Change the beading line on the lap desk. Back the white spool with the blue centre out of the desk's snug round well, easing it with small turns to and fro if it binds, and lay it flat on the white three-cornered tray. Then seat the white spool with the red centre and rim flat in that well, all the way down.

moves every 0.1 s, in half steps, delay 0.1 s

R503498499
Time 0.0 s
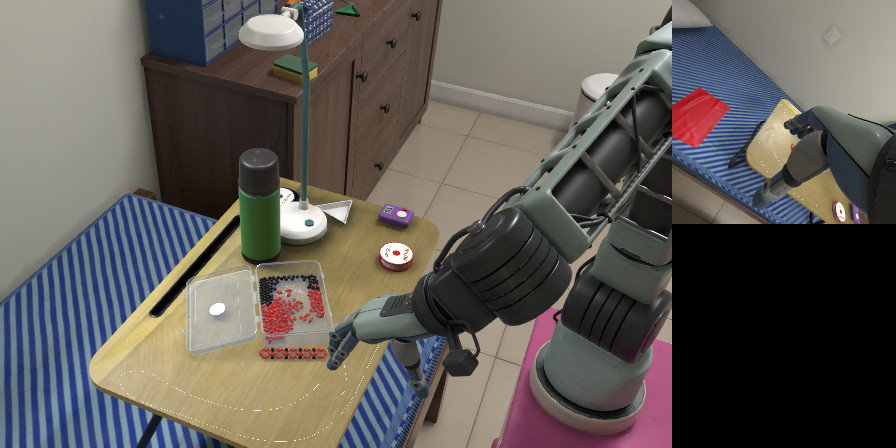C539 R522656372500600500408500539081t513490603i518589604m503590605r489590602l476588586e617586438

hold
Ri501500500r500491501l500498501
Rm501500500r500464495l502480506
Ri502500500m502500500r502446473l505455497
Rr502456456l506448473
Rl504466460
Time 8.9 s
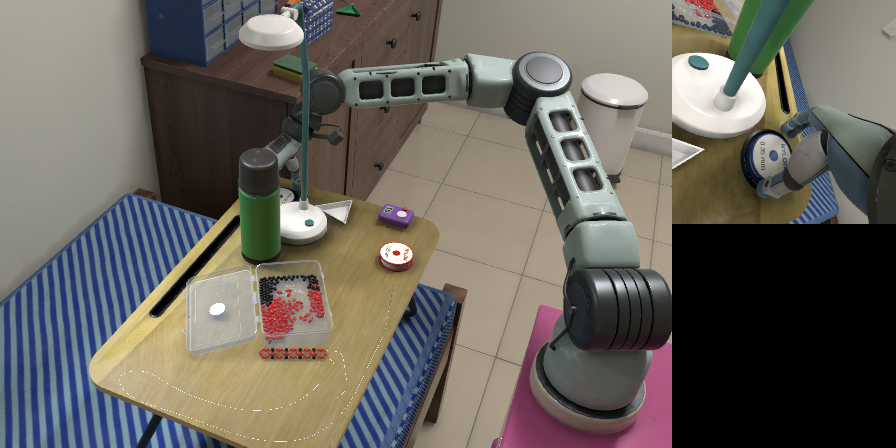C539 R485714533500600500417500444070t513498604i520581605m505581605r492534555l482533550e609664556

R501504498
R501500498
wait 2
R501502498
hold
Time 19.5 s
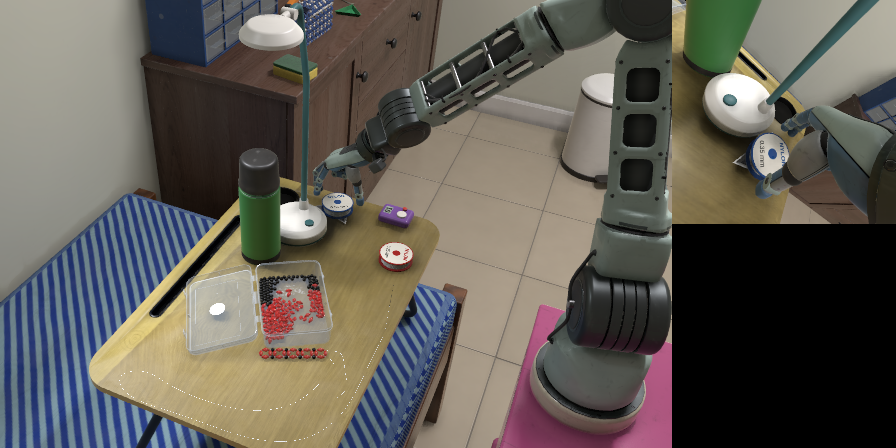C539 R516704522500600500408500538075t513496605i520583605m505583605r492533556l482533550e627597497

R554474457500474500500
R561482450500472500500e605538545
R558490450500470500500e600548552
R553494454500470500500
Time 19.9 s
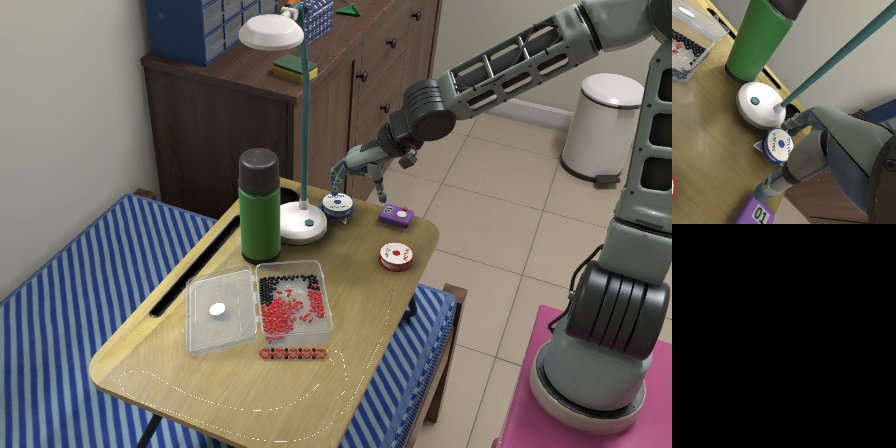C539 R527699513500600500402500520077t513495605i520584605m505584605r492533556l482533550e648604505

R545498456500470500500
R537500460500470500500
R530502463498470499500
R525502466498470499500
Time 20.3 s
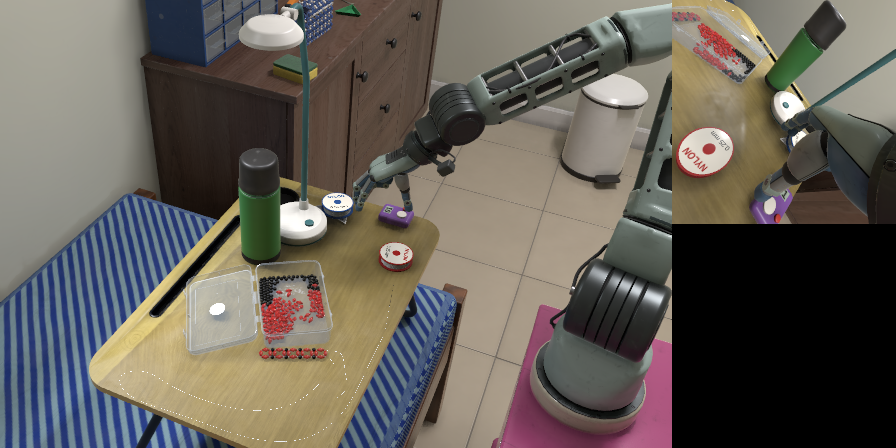C539 R537699505500600501400500497077t513495605i520584605m505584605r492533556l482533550e661616516

R521502469498470499500
R515504471500470500500
R510506471500470500500e506568562
R508508474500468500500e499570562
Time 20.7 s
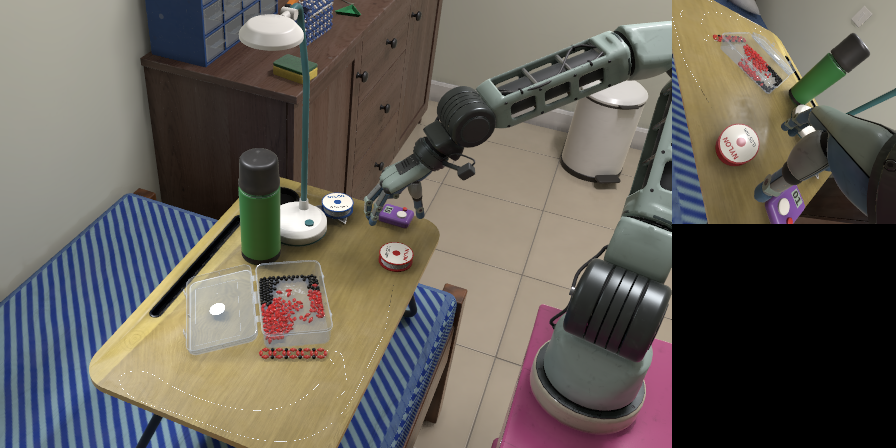C539 R541700498500600501403500475077t513495605i520584605m505584605r492533556l482533550e665630529

R504508476498468499500
R500510478500468500500
R499510480500468500500
R498508482500468500500
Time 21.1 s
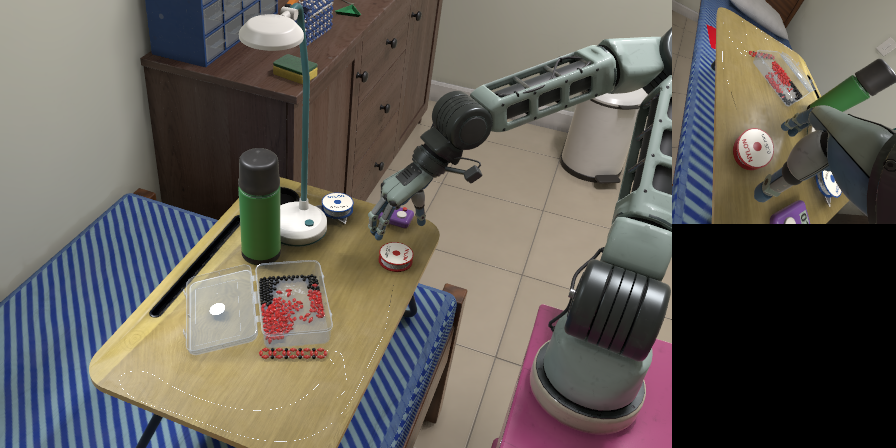C539 R542703494500600500412500452077t513495605i520584605m505584605r492533556l482533550e661643540

R499508484500472500500
R497506486500478500500
R498504489500484500500
R500502493500490500500
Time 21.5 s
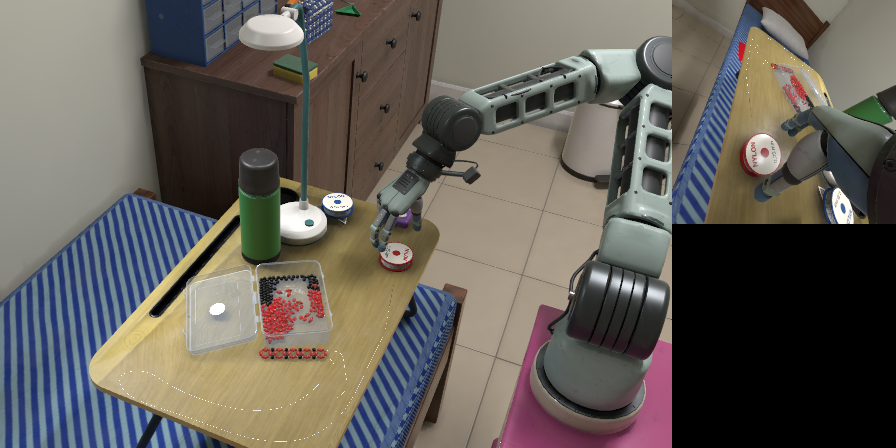C539 R541705491500600500423500436077t513495605i520584605m505584605r492533556l482533550e656651547

R499500494500494500500
R501498496
hold
hold
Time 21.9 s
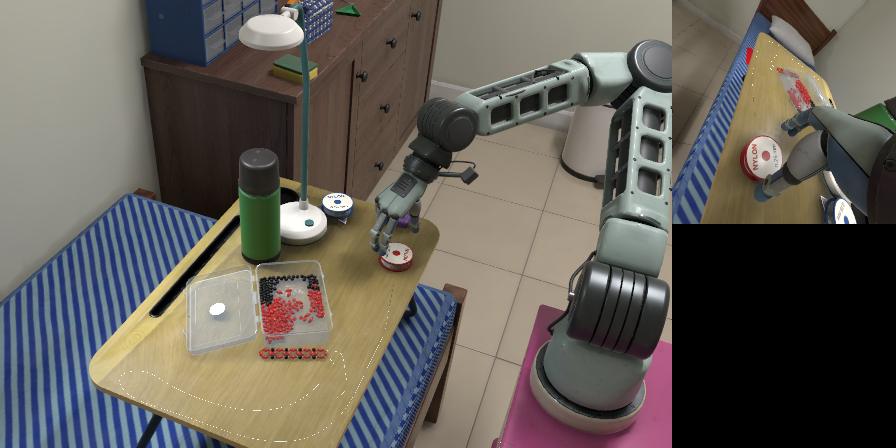C539 R541705490500600500425500433077t513495605i520584605m505584605r492533556l482533550e656652547

hold
R499502497e497508505
R498506496
R498510496
R499514494
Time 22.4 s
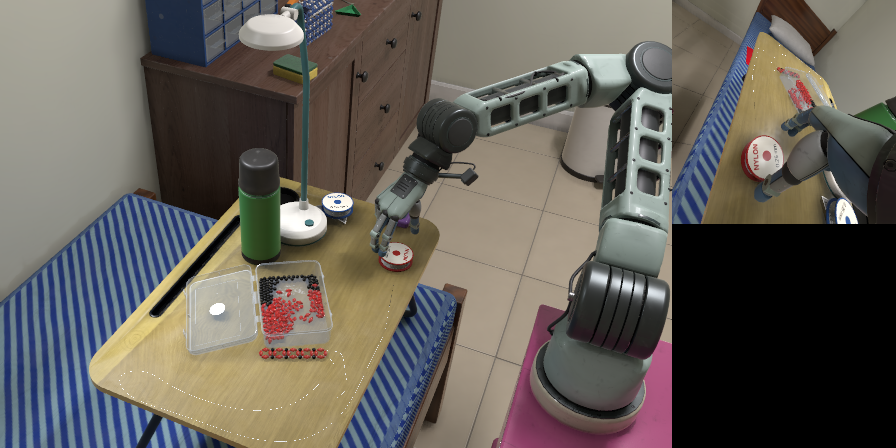C539 R541706490500600500425500434077t513495605i520584605m505584605r492533556l482533550e655653548

R499518494
R499520494
R501518498
R501512498
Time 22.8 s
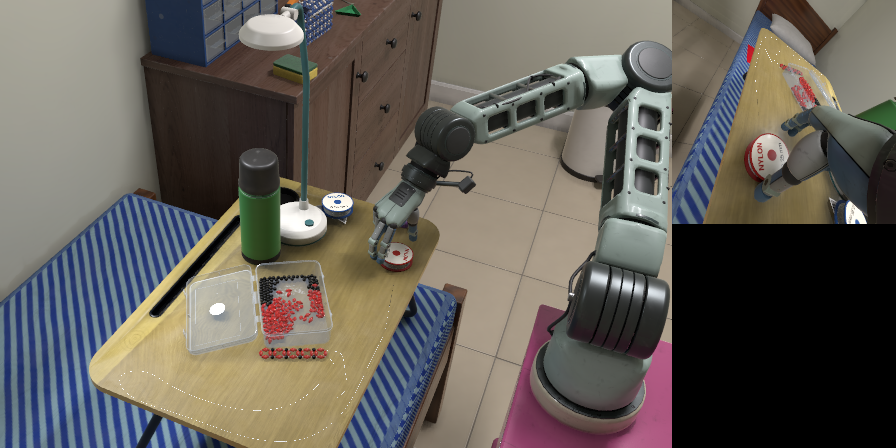C539 R540711489500600500425500434077t513495605i520584605m505584605r492533556l482533550e654653549

R499508497
R499506497
hold
hold
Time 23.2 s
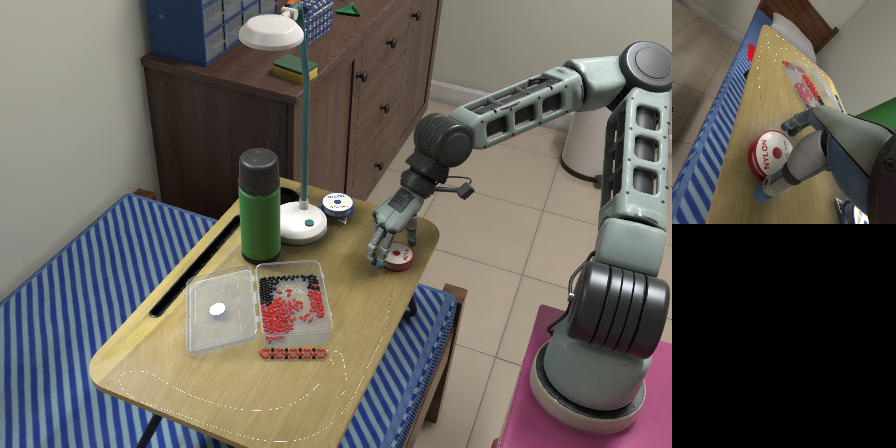C539 R540713489500600500425500434077t513495605i520584605m505584605r492533556l482533550e654653549

hold
R501496498t500503500i500495500m500495500
R501494498
Rt500503499m500495500
Rt500503499i500496499m500495500
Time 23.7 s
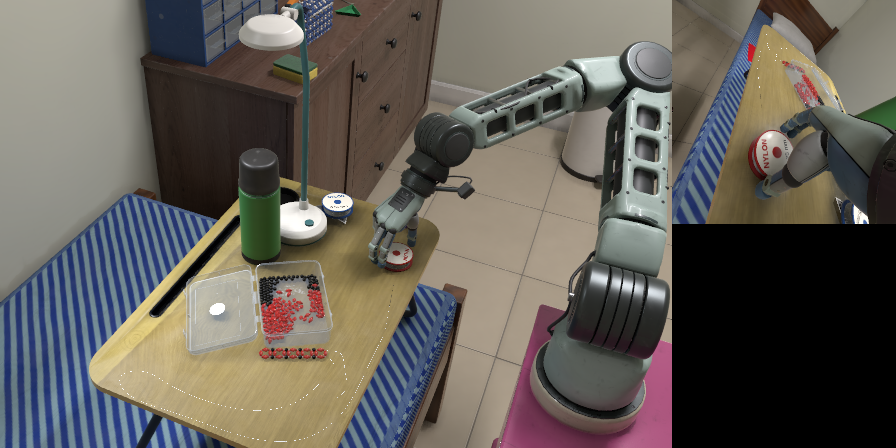C539 R540712489500600500425500434068t513498605i520579606m505579605r492533556l482533550e654653549

Rt500503500i500496500m500495500
Rt499505500i500495500m500495500
Rt499506500i500494500m500495500
Rm500495500
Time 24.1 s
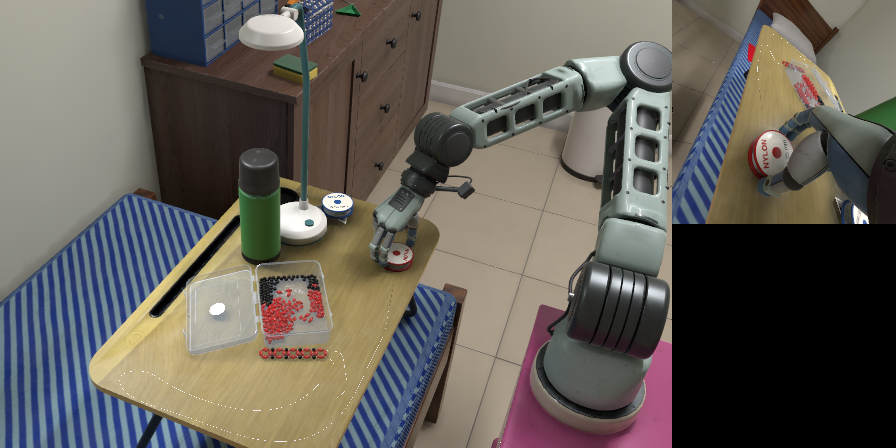C539 R540712489500600500425500434059t512503604i520574605m505574605r492533556l482533550e654653549

Rt500499500i500501500m500495500
Rt501513500i499495500r500500499l500500499
Rt502527498i499489500m500490499r500500498l501500498
Rt503537494i499483499m500486497r500500497
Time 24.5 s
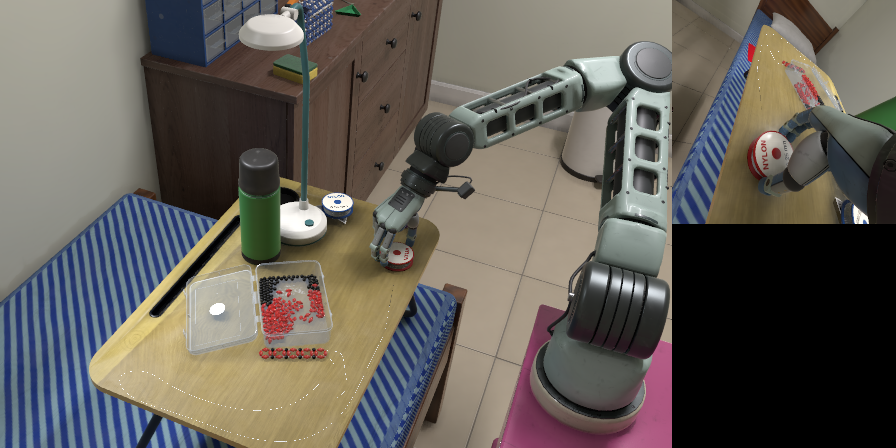C539 R540712489500600500425500434056t513504605i520573605m505572605r492533555l482533550e654653549

Ri499482498m500484496l501500498
Rt502534493i498480498m500483496r500500497l500500498
Rl500500498
R499494497r500500498l500500498
R499488497r500500498l500500498
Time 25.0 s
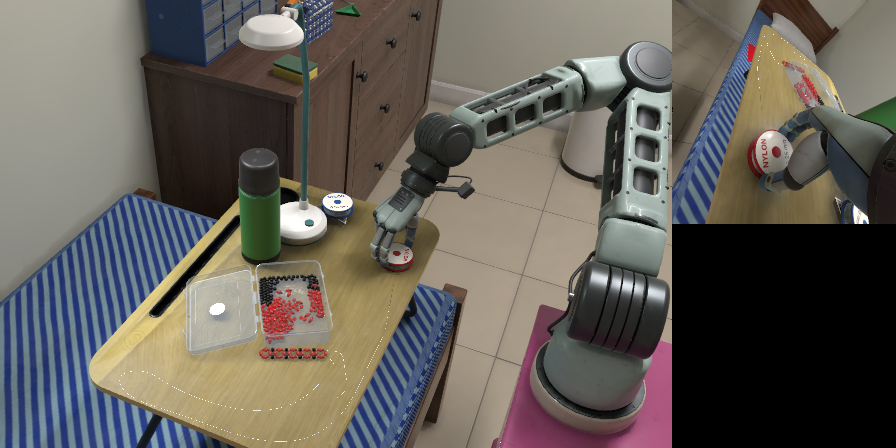C539 R540712489500600500425500434054t513505605i520573605m505572605r492533551l482533546e654653549

R501484498
R503482499r500500498l500501498
R501486498
R499490497
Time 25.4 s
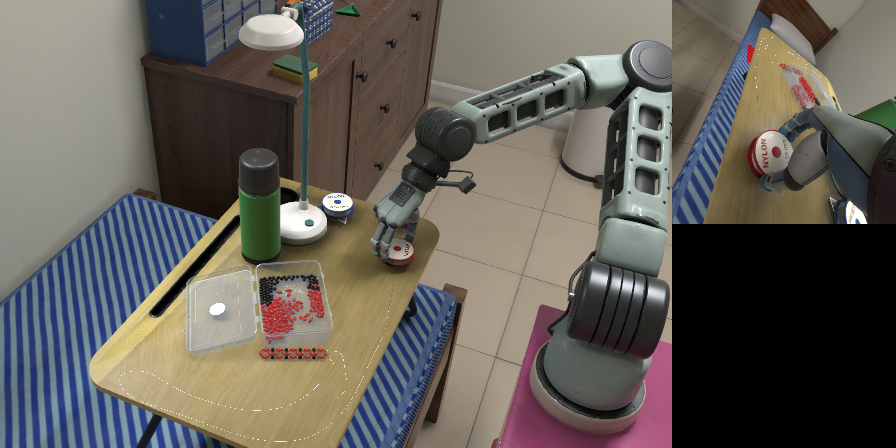C539 R540709490500600500425500434053t512506605i520573605m505570605r492533549l482534544e654652548

Rr499501499l500501499
hold
hold
hold
Rt503534493r500501499l500501499
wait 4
R501494503r500501500
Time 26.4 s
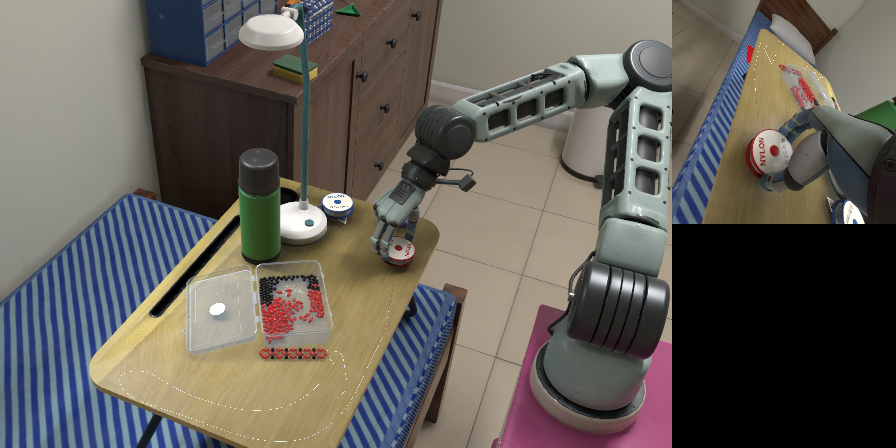C539 R540709490500600500425500434053t512506605i520573605m505570605r492535547l482536543e654652548

R498488511
R494478523
R490472532500502500500e503514507
R487468544
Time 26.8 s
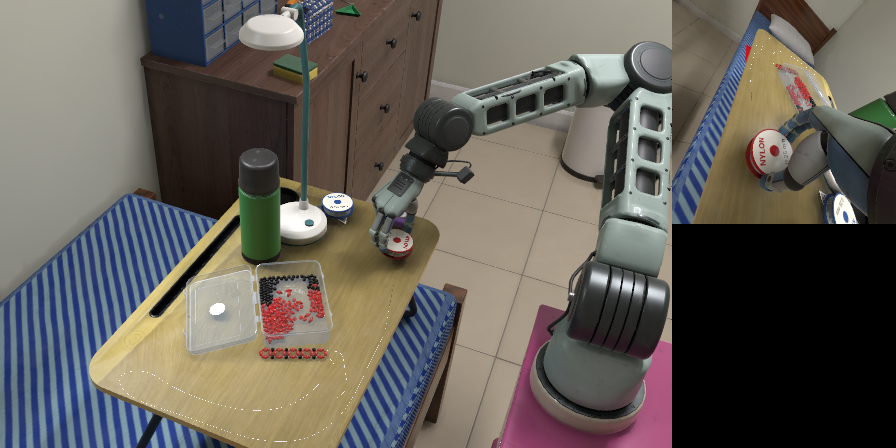C539 R539705494500600500425500434053t512506605i520573605m505570605r492536547l482536543e655654549

R484466552500502500500
R483470554498504499500
R480474557
R479482559497504498500
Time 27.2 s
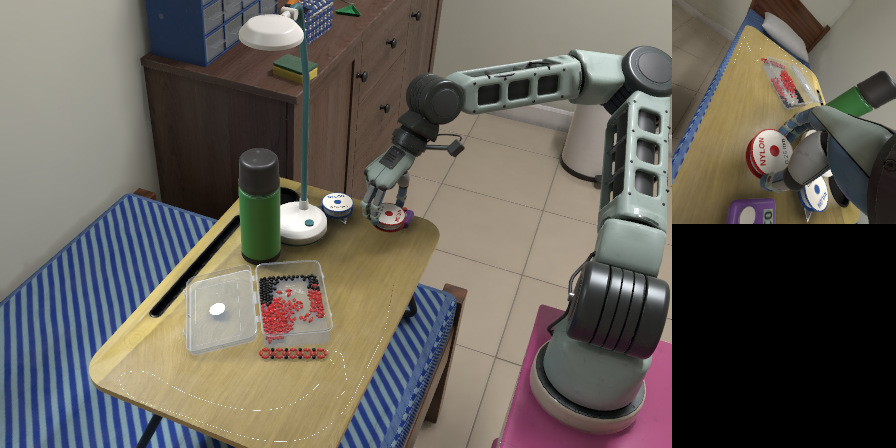C539 R535699507500600499424499436053t512506605i520573605m505570605r492536547l482536543e654656550

R476488559496504495500
R474492560496504495500e477518513
R470492562497506498500e473520515
R468496558497506498500e472514512
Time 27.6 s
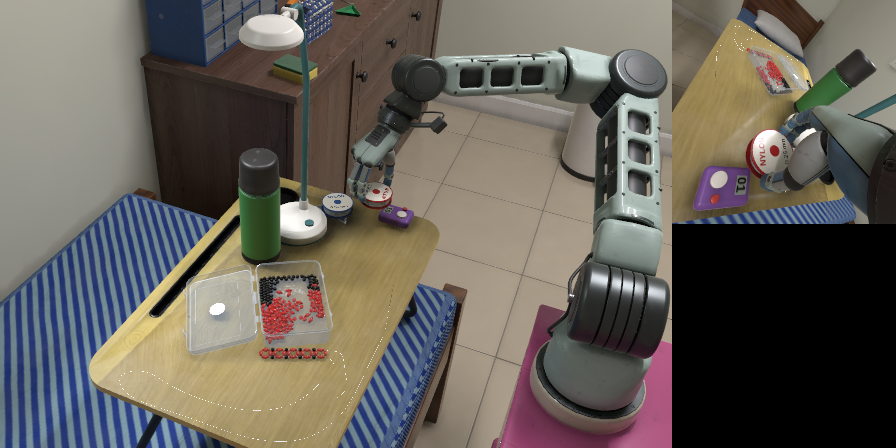C539 R529697520503600495421500438053t512506605i520573605m505570605r492536547l482536543e649660553

R464498556498504499500e469490503
R461500553500504500500e466474496
R455498552500506500500
R451500547500506500500
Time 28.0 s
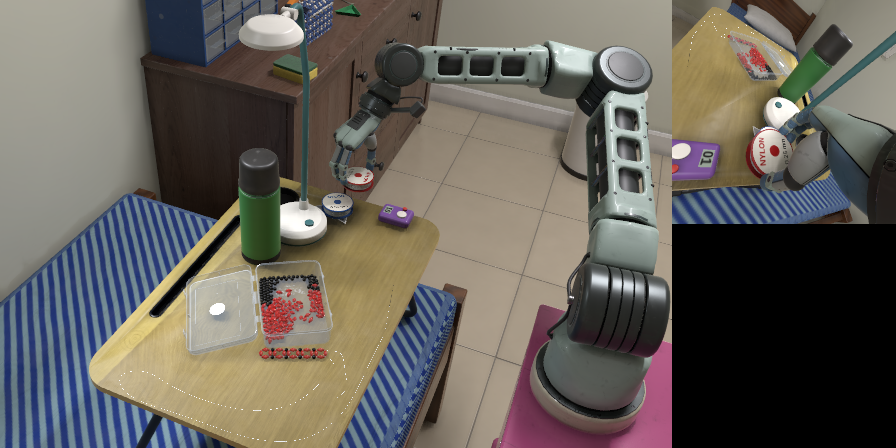C539 R520697532504600493419499441053t512506605i520573605m505570605r492536547l482536543e642658553

R448502540502506501500
R444502532
R440502524502504501500
R438502513
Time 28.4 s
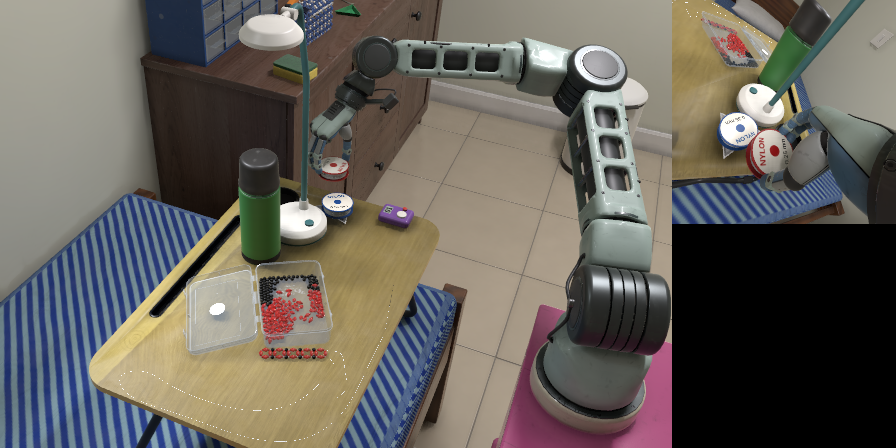C539 R508699540504600494417499444053t512506605i520573605m505570605r492536547l482536543e630659555

R434502504
R434508494
R437514486500500500500
R447522478
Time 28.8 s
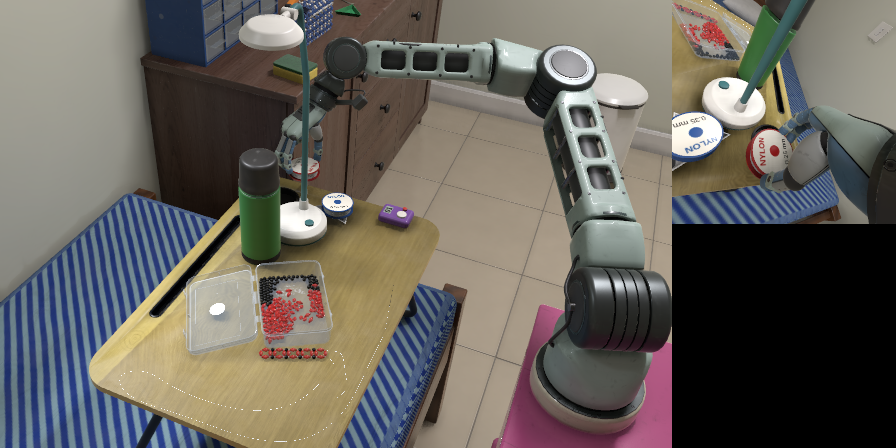C539 R494701539504600493417500444053t512506605i520573605m505570605r492536547l482536543e616660555

R455530474
R467530477
R478524483
R488516489
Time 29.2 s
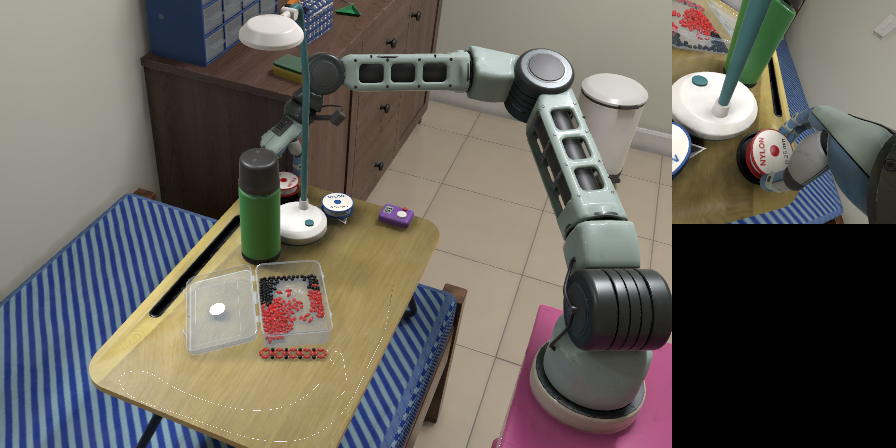C539 R486707535504600493417499444053t512506605i520573605m505570605r492536547l482536543e608662555

R493512493
hold
R499498497
Rt504534493
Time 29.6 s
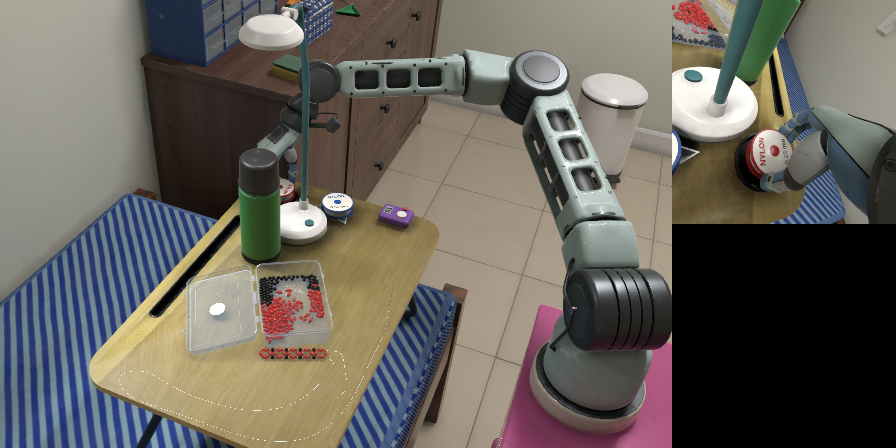C539 R485709534504600493417499444053t512506605i520573605m505570605r492536547l482536543e607663555

hold
R499498497
R499500497
R501502498
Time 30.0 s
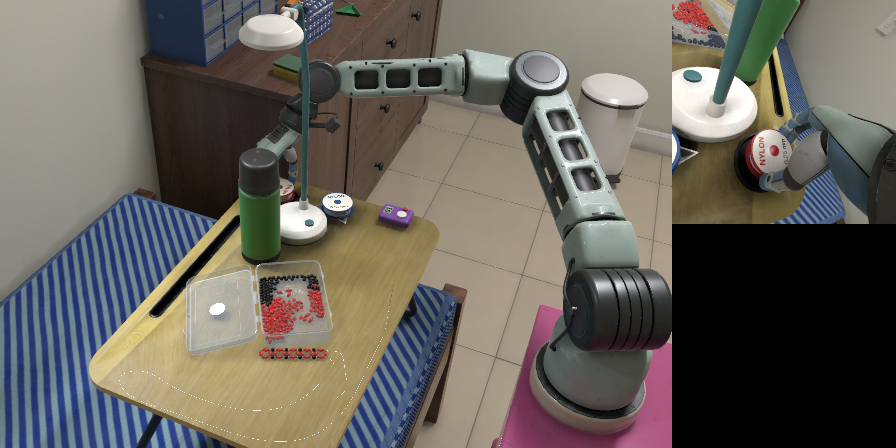C539 R484710534504600493417499444053t513506605i520573605m505570605r492536547l482536543e607663555

R501502498
R501504498e499510504
R501508498
R503510499
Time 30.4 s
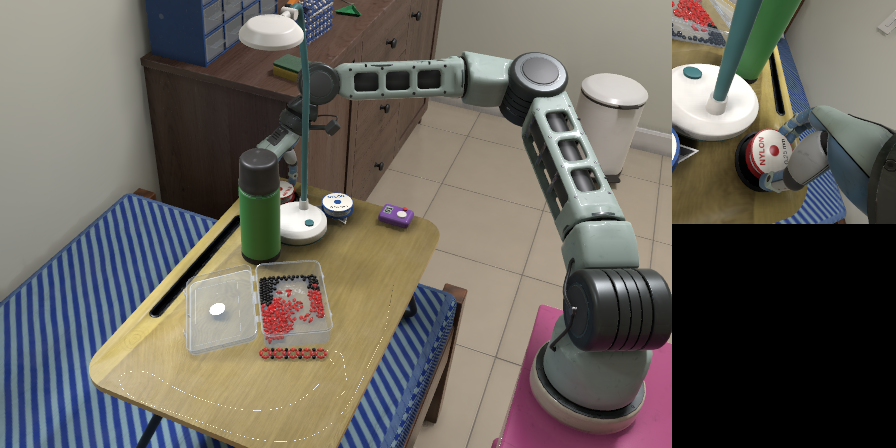C539 R484711534504600493417499444053t513506605i520573605m505570605r492536547l482536543e607664556

R503510499
R501510498
R501510498
R501508498
